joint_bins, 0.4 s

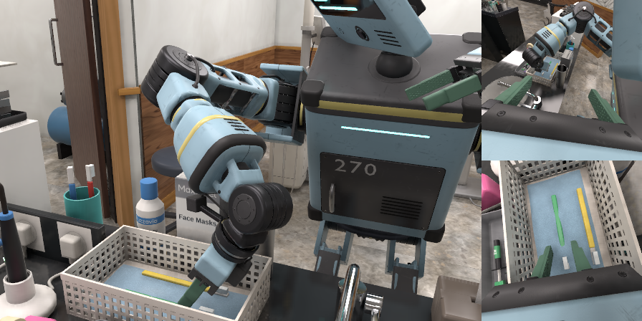R joints 140 24 -127 95 -87 89 153, 535 -254 44, 1 -52 -85, -100 -1 -1, 36. L joints 106 30 -24 135 -82 85 21, 336 52 361, 22 -85 -49, -98 -20 -9, 110. Torso joints 380. Camera 1055 13 493, -88 -32 -35, -35 94 2

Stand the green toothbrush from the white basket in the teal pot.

124 127 127 127 125 125 130 83 128 128 128 128 128 128 128 255 128
